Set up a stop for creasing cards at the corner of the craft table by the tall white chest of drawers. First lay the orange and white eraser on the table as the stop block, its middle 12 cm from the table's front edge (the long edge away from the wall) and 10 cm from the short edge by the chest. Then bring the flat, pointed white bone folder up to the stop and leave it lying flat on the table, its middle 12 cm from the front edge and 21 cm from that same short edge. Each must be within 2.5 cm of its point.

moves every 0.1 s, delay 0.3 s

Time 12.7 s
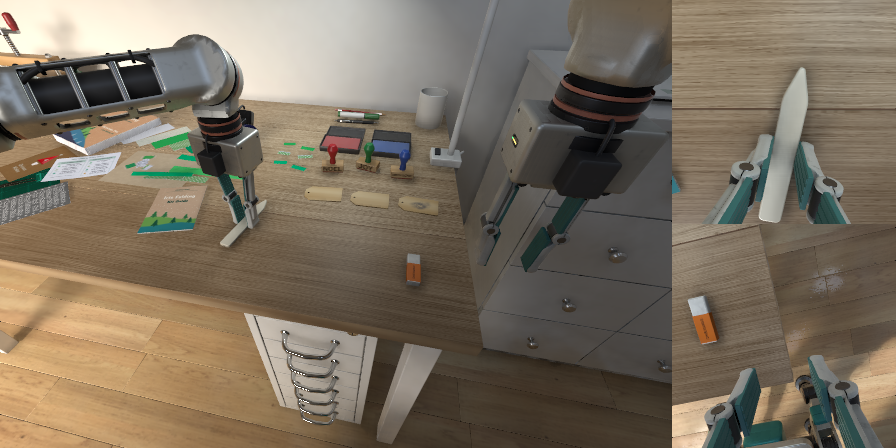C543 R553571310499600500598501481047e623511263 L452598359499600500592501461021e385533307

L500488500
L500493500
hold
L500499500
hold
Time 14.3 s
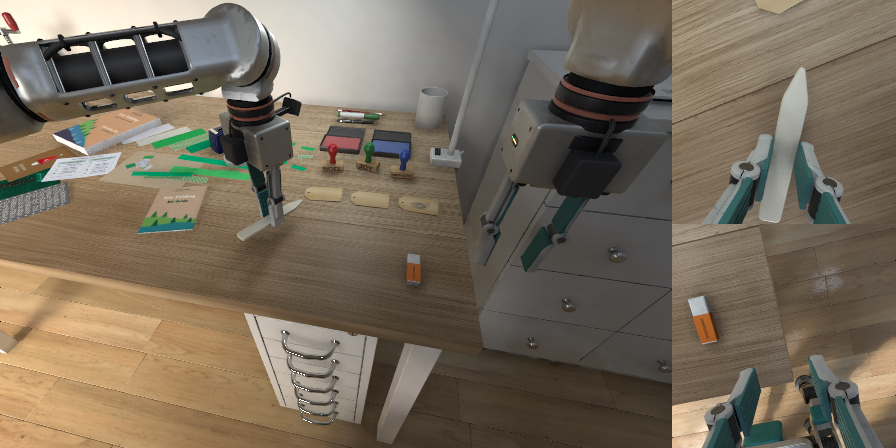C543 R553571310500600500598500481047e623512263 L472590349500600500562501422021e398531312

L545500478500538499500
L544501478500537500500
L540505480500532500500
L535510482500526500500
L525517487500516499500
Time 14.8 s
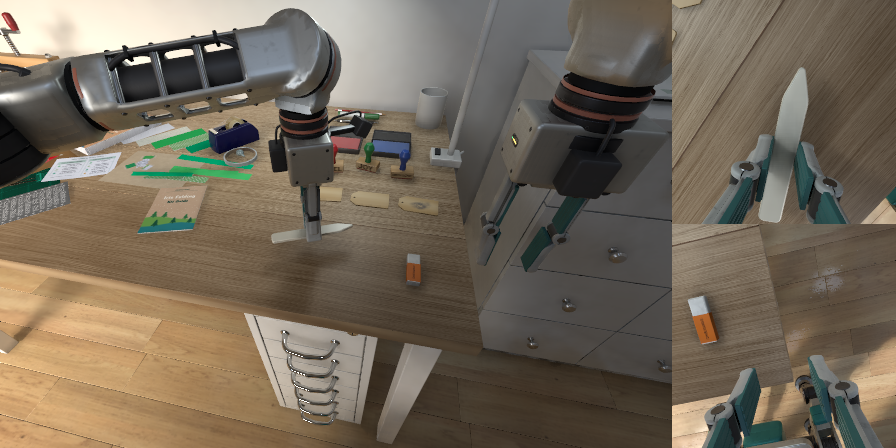C543 R553571310500600500598500481047e623511263 L492590340500600500510500401021e413535316

L517522492
L508521496
L503517498e503515500
L500509500501500500500e501510500
L500504500
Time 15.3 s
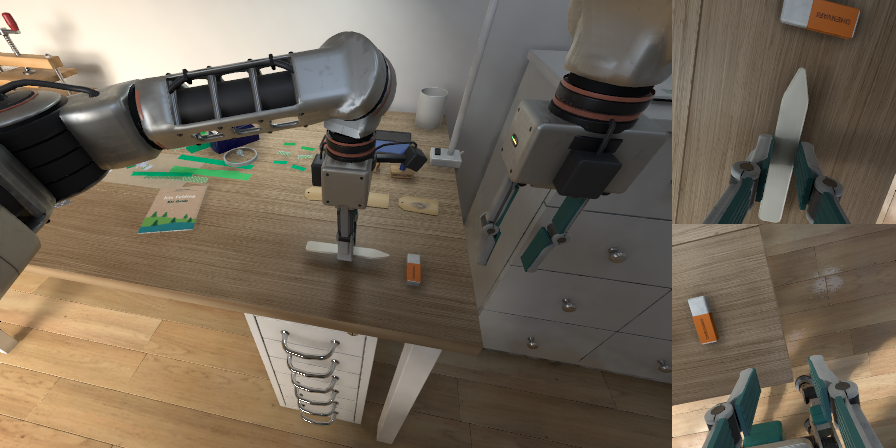C543 R553571310499600500598501481047e623512263 L504596334501600500481500402021e422541317

hold
hold
L500501500500500500525
hold
hold
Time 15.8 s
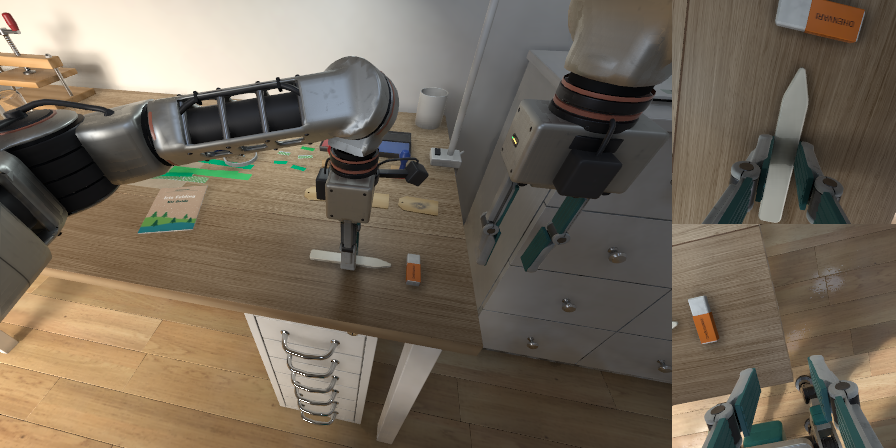C543 R553571310499600500598501481047e623512263 L505599334500600501481501402021e422544317

hold
hold
hold
L500499500
L499488500
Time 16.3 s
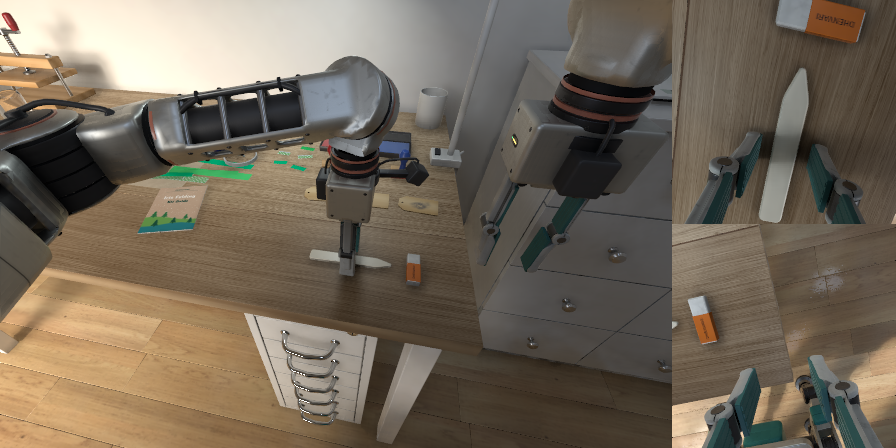C543 R553571310499600500598501481047e623512263 L505599334500600501481501402046e422544317

L499476500
L499463498
L499458495
L498458491
L497459487
L496462482
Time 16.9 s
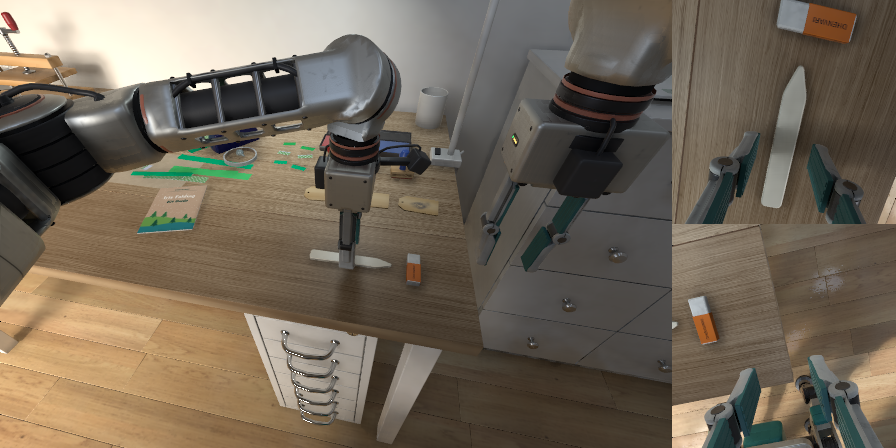C543 R553571310499600500598501482047e623511263 L504591333501600501481501402046e422536317

L496465480
L497473482
L498481486
L499490492
L499496496
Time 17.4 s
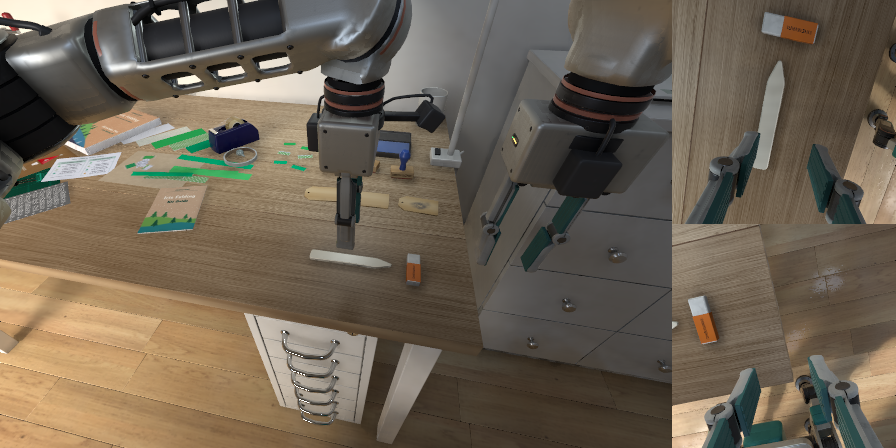C543 R553571310499600500598501481047e623512263 L503574327501600501481501402046e420523315

hold
hold
hold
hold
hold
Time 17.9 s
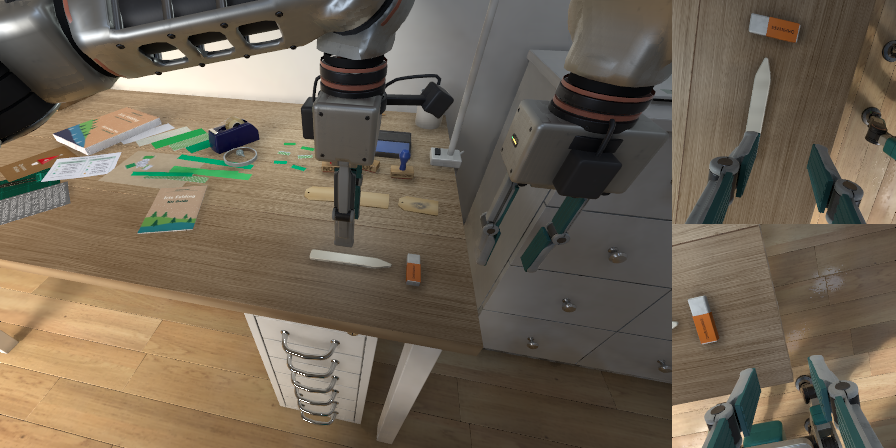C543 R553571310499600500598501481047e623512263 L503571324500600501481501402046e420520314

hold
hold
hold
hold
hold
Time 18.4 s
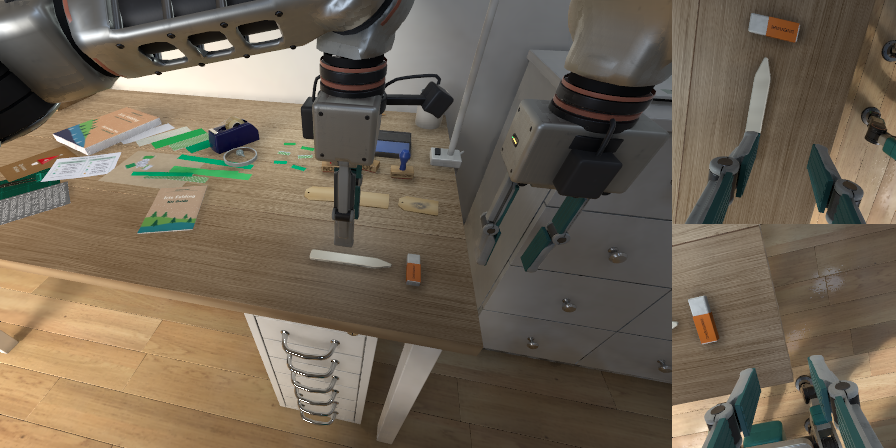C543 R553571310499600500598501481047e623511263 L503571324500600501481501402046e420520314

hold
hold
hold
hold
hold
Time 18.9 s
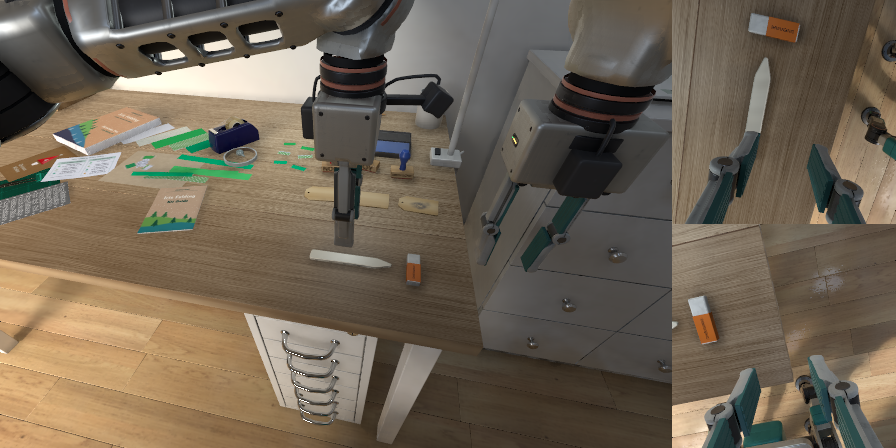C543 R553571310499600500598501481047e623512263 L503571324500600501481501402046e420520314

done
